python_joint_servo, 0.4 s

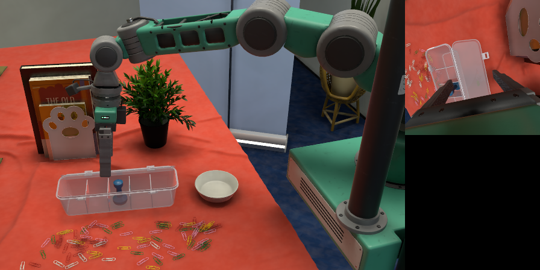R joints -53 59 13 39 -33 66 2, 369 569 65, -18 13 -98, 97 -14 -20, 110. Torso joints 480. Camera -611 615 746, 81 -24 -54, -28 -96 0
arm.servo_j([-0.918, 1.024, 0.225, 0.688, -0.576, 1.151, 0.040])
arm.gripper.move(0.110)
torso.move(0.480)

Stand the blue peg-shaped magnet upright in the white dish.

arm.servo_j([-0.907, 1.053, 0.212, 0.676, -0.598, 1.146, 0.048])
